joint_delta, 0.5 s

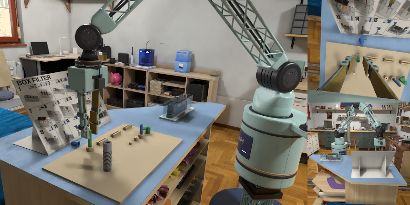R joints -11 44 91 0 45 46, 866 162 93, 0 0 -100, -57 -82 0, 36. Torso joints 31. Base. Camera 751 1014 465, -14 -95 -29, -99 13 6

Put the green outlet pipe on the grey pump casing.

R500500500500500500464 B500500500
